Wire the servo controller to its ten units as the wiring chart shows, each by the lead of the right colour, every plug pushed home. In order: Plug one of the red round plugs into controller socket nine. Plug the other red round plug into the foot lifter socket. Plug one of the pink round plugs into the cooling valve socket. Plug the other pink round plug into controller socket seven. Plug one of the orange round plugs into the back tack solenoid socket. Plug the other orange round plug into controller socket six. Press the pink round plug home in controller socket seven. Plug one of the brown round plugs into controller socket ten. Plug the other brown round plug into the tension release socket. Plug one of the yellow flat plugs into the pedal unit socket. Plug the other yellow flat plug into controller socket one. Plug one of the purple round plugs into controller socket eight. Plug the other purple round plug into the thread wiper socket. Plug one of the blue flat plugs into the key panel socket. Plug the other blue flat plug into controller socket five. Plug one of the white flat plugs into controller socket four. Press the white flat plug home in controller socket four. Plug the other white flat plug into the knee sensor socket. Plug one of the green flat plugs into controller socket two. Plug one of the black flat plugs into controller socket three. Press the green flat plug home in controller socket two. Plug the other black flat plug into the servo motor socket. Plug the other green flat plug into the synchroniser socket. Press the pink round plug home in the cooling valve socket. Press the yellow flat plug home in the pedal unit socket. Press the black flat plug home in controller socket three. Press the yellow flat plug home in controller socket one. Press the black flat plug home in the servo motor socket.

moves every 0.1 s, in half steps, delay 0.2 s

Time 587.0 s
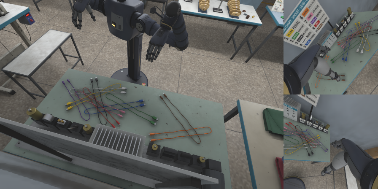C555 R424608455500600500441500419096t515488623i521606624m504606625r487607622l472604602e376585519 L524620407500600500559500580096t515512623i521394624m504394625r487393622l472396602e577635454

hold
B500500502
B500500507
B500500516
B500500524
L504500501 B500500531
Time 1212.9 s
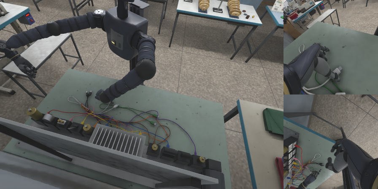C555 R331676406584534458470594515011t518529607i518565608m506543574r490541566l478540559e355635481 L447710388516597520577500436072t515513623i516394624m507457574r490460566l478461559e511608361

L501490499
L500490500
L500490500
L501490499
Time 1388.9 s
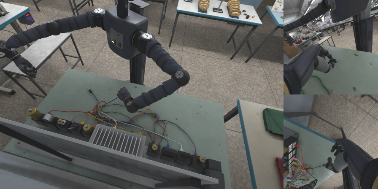C555 R331676406584534458470594515011t518529607i518565608m506543574r490541566l478540559e355634481 L484700391500587550559540430000t515464623i517443625m506455563r490458556l478459551e559631371

L510500496500504500500
L511500497500506500500
L511500497
L511500497500504500500
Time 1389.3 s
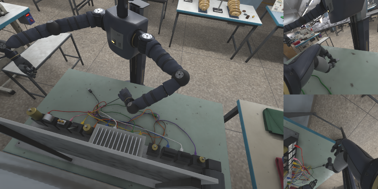C555 R331676406584534458470594515011t518529607i518565608m506543574r490541566l478540559e355634481 L486700390502587550557540428000t516464623i517443625m506455563r490458556l478459551e559631371

L511500497500506500500
L511500497500506500500
L511502497500504500500
L513502496500504500500
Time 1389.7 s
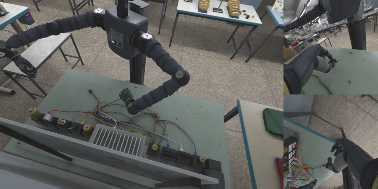C555 R331676406584534458470594515011t518529607i518565608m506543574r490541566l478540559e355634481 L488700389504587550554540426000t516465623i517443625m506455563r490458556l478459551e559631371

L513500496500506500500
L513500496
L511500497500504500500
L511500497500504500500
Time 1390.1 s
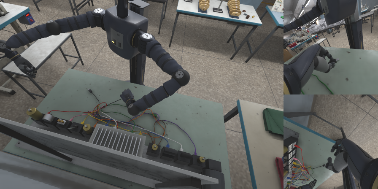C555 R331676406584534458470594515011t518529607i518565608m506543574r490541566l478540559e355634481 L491700388505587550551541424000t516465623i517443625m506455563r490458556l478459551e560631371

L511500497500506500500
L513500496500506500500
L513500496500506500500
L514500497
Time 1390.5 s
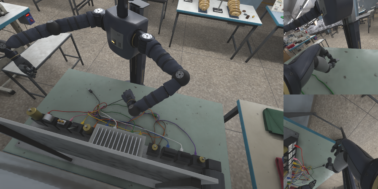C555 R331676406584534458470594515011t518529607i518565608m506543574r490541566l478540559e355634481 L493700387507587550548541423000t516465623i517443625m506455563r490458556l478459551e560631371

L513500499500504500500
L511500497500506500500
L510500496
L510502496500504500500
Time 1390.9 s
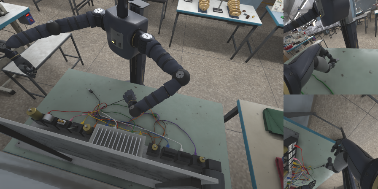C555 R331676406584534458470594515011t518529607i518565608m506543574r490541566l478540559e355634481 L496700387508587549546541421000t516465624i517443625m506455563r490458556l478459551e560631371

L511502497500506500500
L511500497
L511500497500504500500
L511500497500504500500
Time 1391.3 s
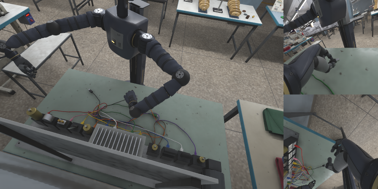C555 R331676406584534458470594515011t518529607i518565608m506543574r490541566l478540559e355634481 L498701386510587549543541419000t516465624i517443625m506455563r490458556l478459551e560631371

L511500497500506500500
L509500497
hold
L503500500
